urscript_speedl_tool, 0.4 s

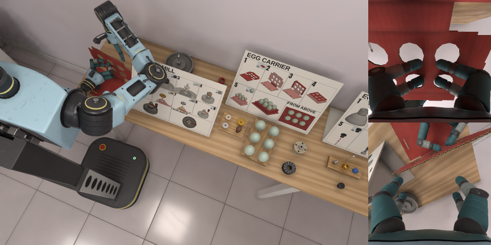R -291 1028 714, 0 100 -1, -60 0 80, 99, tips 19 -58 131, 19 57 131, -19 58 131, -19 -58 131. L -373 1140 711, 52 4 86, -86 0 52, 21, tips 19 18 109, 19 -19 110, -19 -18 110, -19 17 109. Base. Camera 1235, 0 95 33, 100 0 0

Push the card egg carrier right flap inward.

speedl(in_tool([-0.021, -0.040, 0.100, 0.07, -0.02, 0.07]), a=5) # right
rq_move(28) # right
set_thumb([0.000, 0.000, 0.000]) # right
set_index([0.000, 0.000, 0.000]) # right
set_middle([0.000, 0.000, 0.000]) # right
set_ring([0.000, 0.000, 0.000]) # right
speedl(in_tool([0.000, 0.000, 0.000, 0.00, 0.00, 0.00]), a=5) # left
rq_move(241) # left
set_thumb([0.000, 0.000, 0.000]) # left
set_index([0.000, 0.000, 0.000]) # left
set_middle([0.000, 0.000, 0.000]) # left
set_ring([0.000, 0.000, 0.000]) # left
set_base([0.000, 0.000, 0.000])
